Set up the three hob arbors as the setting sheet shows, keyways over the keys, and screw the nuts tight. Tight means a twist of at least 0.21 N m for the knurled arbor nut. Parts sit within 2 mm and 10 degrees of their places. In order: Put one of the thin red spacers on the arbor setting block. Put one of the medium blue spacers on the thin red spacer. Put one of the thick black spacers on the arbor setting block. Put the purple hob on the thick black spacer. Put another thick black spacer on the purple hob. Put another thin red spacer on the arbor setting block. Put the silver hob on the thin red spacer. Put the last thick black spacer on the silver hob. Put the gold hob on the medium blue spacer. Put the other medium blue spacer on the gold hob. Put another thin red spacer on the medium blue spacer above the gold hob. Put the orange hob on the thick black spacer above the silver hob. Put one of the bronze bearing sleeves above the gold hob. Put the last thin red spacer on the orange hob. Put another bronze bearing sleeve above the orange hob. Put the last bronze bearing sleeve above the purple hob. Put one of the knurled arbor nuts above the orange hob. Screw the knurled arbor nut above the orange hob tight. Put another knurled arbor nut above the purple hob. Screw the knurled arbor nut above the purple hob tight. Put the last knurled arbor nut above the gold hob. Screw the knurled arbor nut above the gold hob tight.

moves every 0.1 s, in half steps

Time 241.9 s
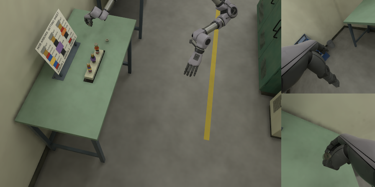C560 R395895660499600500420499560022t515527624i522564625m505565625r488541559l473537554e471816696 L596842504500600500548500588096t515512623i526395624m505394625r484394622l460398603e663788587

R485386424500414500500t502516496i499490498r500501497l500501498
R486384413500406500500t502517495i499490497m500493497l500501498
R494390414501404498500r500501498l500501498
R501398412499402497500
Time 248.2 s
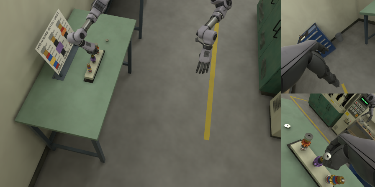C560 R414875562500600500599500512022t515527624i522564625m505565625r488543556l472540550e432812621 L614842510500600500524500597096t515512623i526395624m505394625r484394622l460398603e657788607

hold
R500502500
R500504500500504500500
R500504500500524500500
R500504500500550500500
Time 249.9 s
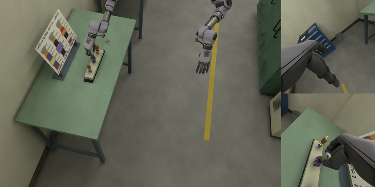C560 R415876561501600500441501419022t515527624i522564625m505564625r488543556l472540550e456822657 L614842510500600500524500597096t515512623i526395624m505394625r484394622l460398603e657788607

R498504499501612503500
R498502499501614503500
R497502501501612503500
R497502501504614501500
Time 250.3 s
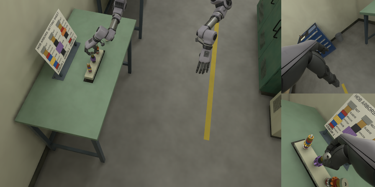C560 R414876561501600499401501486022t515526624i522563625m505564625r488543556l472540550e470826641 L614842510500600500524500597096t515512623i526395624m505394625r484394622l460398603e657788607

R499502502504614501500
R499502502502608501500
R499502502502592501500
R499502502504572501500t502513497i499492498m500497499
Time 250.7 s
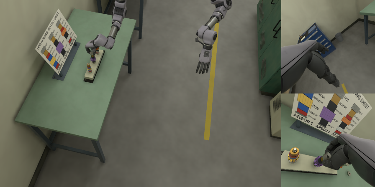C560 R414876561500600498418501557022t514526624i522563625m505564625r488543556l472540550e469825622 L614842510500600500524500597096t515512623i526395624m505394625r484394622l460398603e657788607

R499502502504540499500t501504499i500497499m500499499
Rt501500500i500501500m500501500
Rt501499500
Ri500501500m500501500
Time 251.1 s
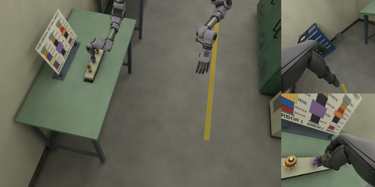C560 R414876561500600500429500571025t514524625i522565625m505565625r488543556l472540550e467823617 L614842510500600500524500597096t515512623i526395624m505394625r484394622l460398603e657788607

R500502500500500500500t500499500i500501500m500501500
Rt500498500i500503500m500503500
Rt500494500i501509500m500507500r500499503l500499503
R502500501500488500500i501508500r500499505l501498505
R503500499500462500500t501498500i500505500r500499505l501498507
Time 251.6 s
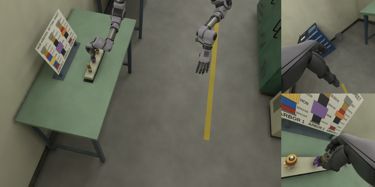C560 R414876561500600500425500566038t514519625i523573625m505572625r488542560l473538554e468824617 L614842510500600500524500597096t515512623i526395624m505394625r484394622l460398603e657788607

R504500501500432500500r500499505
R502502501500404500500m500501501r500499504l500500504
R502502501500386500500t500501500r500498504
R500500500500378500500
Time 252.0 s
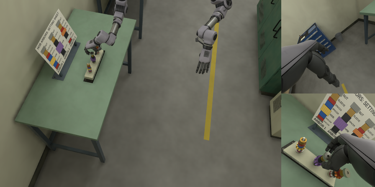C560 R414877561501600501400501500038t515520625i523573625m505573626r489540565l473538559e471826633 L614842510500600500524500597096t515512623i526395624m505394625r484394622l460398603e657788607

R499498502497376501500r500499502
R499498502497376501500
R501500503498374499500
R500500500498374499500
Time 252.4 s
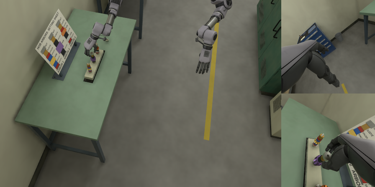C560 R414877561499600501437501422037t515520625i523573625m505573626r489540566l473538559e461824654 L614842510500600500524500597096t515512623i526395624m505394625r484394622l460398603e657788607

R500498500499378497500
R500498500499380497500
R500498500499380497500
R500500500499384497500
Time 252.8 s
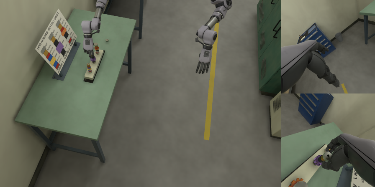C560 R414877562498600501518501402037t515520625i523573625m505573626r489540566l473538559e438814660 L614842510500600500524500597096t515512623i526395624m505394625r484394622l460398603e657788607

R500498500499384496500
R498498499501380496500
R498496499501376496500
R501496498501374496500
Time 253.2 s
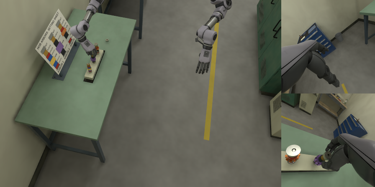C560 R414877562498600500587501450037t515520625i523573625m505573626r489540566l473538559e427811644 L614842510500600500524500597096t515512623i526395624m505394625r484394622l460398603e657788607

R503498499501382496500t500503500i500498500m500497500
R503498499503402497500t500506500i499495500m500493500
R503498499503430499500t500510500i499492500m500490500
R500498500503462499500t500505500i499490500m500494500
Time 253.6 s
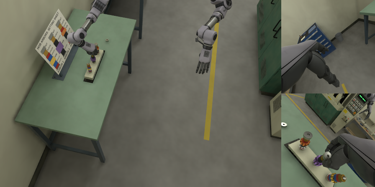C560 R414877561500600499599500510025t515526625i522567625m505566626r489540566l473538559e432812623 L614842510500600500524500597096t515512623i526395624m505394625r484394622l460398603e657788607

Rt500499500i500495500m500494500
Rt500503499i500499500m500497499
R500500500502508501500t501510498i500498499m500495498r500500499l500500499
R500500500502530501500t501517496i500495498m500494497r500500497l500500497
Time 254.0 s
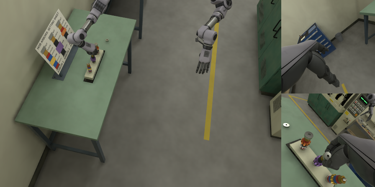C560 R414877561500600500600500509024t515526625i522566626m505565626r489540566l473538559e432812621 L614842510500600500524500597096t515512623i526395624m505394625r484394622l460398603e657788607

R500500500500556500500t501519495i499493498m500492497
R499500502500584500500i499492498m500491497r500500497
R500500500500604500500m500491496r500500497l500500498
R502500501498612499500l500500498
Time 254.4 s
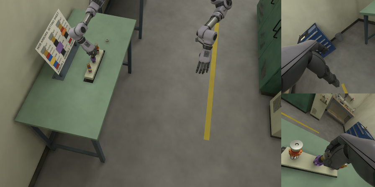C560 R414877561500600501586501448022t514528624i522565625m505565626r489540562l473538556e428811637 L614842510500600500524500597096t515512623i526395624m505394625r484394622l460398603e657788607

R502500501497610501500t503516496m500490496r500500497l500500498
R500500500497610501500m500491497r500500497l500501498
R500500500497614501500
R500500500496612501500r500501497l500501498
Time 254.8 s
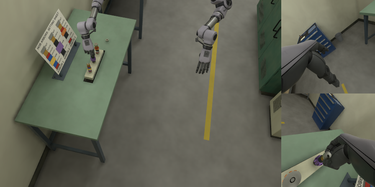C560 R414877561500600501523501403022t515528624i522565625m505565626r489540558l473539553e432811657 L614842510500600500524500597096t515512623i526395624m505394625r484394622l460398603e657788607

R501500498497612501500
R501500498497612501500
R501500498499612502500r500501499l500501499
R500500500499612502500
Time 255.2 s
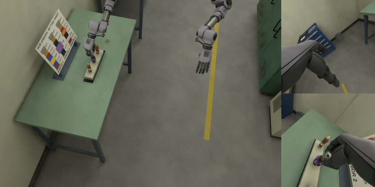C560 R414877561501600500446501416022t515527625i522565625m505564626r488541556l472539552e452820659 L614842510500600500524500597096t515512623i526395624m505394625r484394622l460398603e657788607

R500500500499614502500
R500500500501614503500t503517495r500501499l500501499
R501500498501616503500
R499500497501612503500
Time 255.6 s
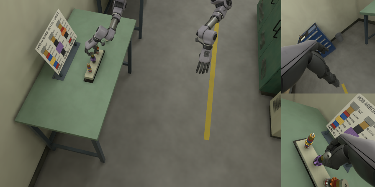C560 R414877561501600499402501481022t515527625i522565625m505564626r488542555l472541551e469826645 L614842510500600500524500597096t515512623i526395624m505394625r484394622l460398603e657788607

R498500499501614503500
R498498499502612501500
R500498500502606501500
R500498500504588501500
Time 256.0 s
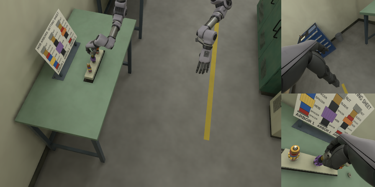C560 R414877561500600499416501555022t515527625i522565625m505564626r488543555l472541551e470825624 L614842510500600500524500597096t515512623i526395624m505394625r484394622l460398603e657788607

R500498500504562501500t502511497i500495499m500494498
R498498499503534499500t500503500i500499500m500499500
Rt500499500i500501500m500501500
hold
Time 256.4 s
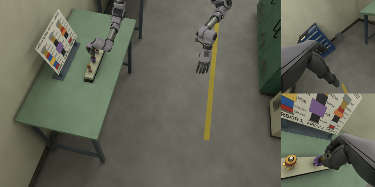C560 R414877561500600500430500571026t514525625i522566626m505566626r488543555l472541551e467823617 L614842510500600500524500597096t515512623i526395624m505394625r484394622l460398603e657788607

R500500500t501500500i500501500
Rt501500500i500501500m500501500
Rt500497500i500504500m500504500
Rt500493499i501507500m500509499r500499504l500498503
R500500500500486500500t500494499i501506500m500507499r500499505l501497505
R500500500500460500500t500498500i500503500m500504500r500500507l501498506
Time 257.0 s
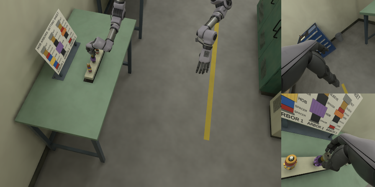C560 R414877561500600500427500568038t515520624i523572626m505573625r488542558l473539553e468824617 L614842510500600500524500597096t515512623i526395624m505394625r484394622l460398603e657788607

R502502501500428500500r500499506l500499505
R502502501500400500500m500499500r500499505l500500504
R502500501500382500500
R499500502498376499500r500499502
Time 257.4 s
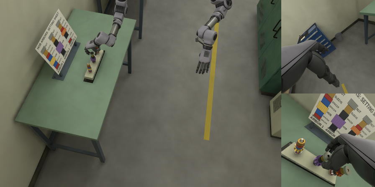C560 R414877561501600501400500509038t515520625i523573626m505573625r489541565l473538559e471826634 L614842510500600500524500597096t515512623i526395624m505394625r484394622l460398603e657788607

R499500502497376501500
R500498500497374501500
R502498501498376499500
R500498500499376497500
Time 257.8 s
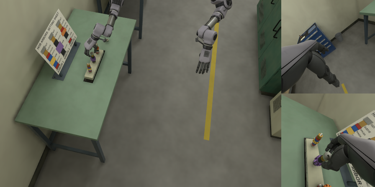C560 R414877561499600501430501428037t515520625i523573626m505573625r489540566l473538559e461824654 L614842510500600500524500597096t515512623i526395624m505394625r484394622l460398603e657788607

R500498500499378497500
R500498500499380497500
R500498500499380497500
R499498502499382497500
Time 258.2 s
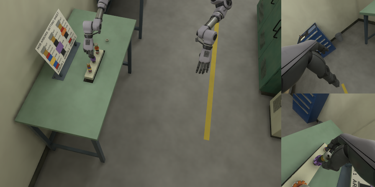C560 R414877561498600501510502401037t515520625i523573626m505573625r489540566l473538559e438814660 L614842510500600500524500597096t515512623i526395624m505394625r484394622l460398603e657788607

R500498500499382496500
R500498500499380496500
R501496498501376496500
R501496498501374496500
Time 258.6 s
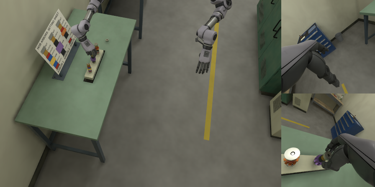C560 R414877562498600500582502443037t515520625i523573626m505573625r489540566l473538559e427811644 L614842510500600500524500597096t515512623i526395624m505394625r484394622l460398603e657788607

R501496498501384496500t500504500i500496500m500497500
R503496499503404497500t500508500i499493500m500494500
R502498501504432499500t500511500i499493500m500491500
R502498501503464499500t500506500i499494500m500495500
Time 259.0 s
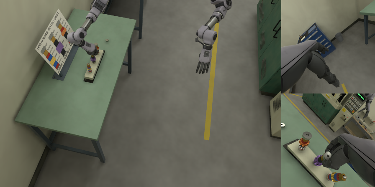C560 R414877561500600499600500507026t515526625i522567626m505567625r489540566l473538559e432812622 L614842510500600500524500597096t515512623i526395624m505394625r484394622l460398603e657788607

Rt500500499i500498500m500495500
R502500501t500506498i500496499m500498499
R500500500502510501500t501512497i500494498m500496498r500501498l500500498
R500500500502532501500t501515496i500494498m500496498r500500497
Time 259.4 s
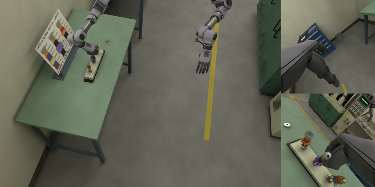C560 R414877561500600500599500510023t515527625i522565626m505565625r489540566l473538559e432812621 L614842510500600500524500597096t515512623i526395624m505394625r484394622l460398603e657788607

R500500500500560500500l500500497
R500500500500586500500m500495498r500500497
R502500501498604499500t502514496i499493498m500494498r500500497l500500498
R503500499498610499500t502515496i499492498m500493497l500500498
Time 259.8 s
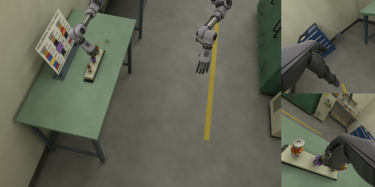C560 R414877561499600501590501456022t514528624i522566625m505565625r489540562l473538556e428811638 L614842510500600500524500597096t515512623i526395624m505394625r484394622l460398603e657788607

R503500499498612499500t502517496i499491498r500500497l500500498
R501500498497612501500l500501498
R501500498497614501500r500501497l500501498
R501500498497612501500l500501498
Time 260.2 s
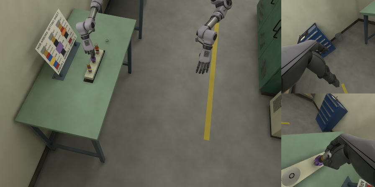C560 R415877561500600502530501405022t514528625i522565626m505565625r488540558l473539553e432812657 L614842510500600500524500597096t515512623i526395624m505394625r484394622l460398603e657788607

R501500498497612501500
R501500498497614501500t503517495r500501499l500501498
R499500497499612504500
R499500497499612504500
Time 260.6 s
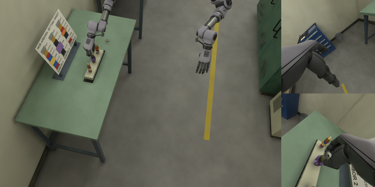C560 R415877561501600500453501412022t515528625i522565626m505565625r488542557l472540551e453821659 L614842510500600500524500597096t515512623i526395624m505394625r484394622l460398603e657788607

R499500497501612504500r500501499l500501500
R498500499501612503500
R498500499501612503500
R498500499501614503500
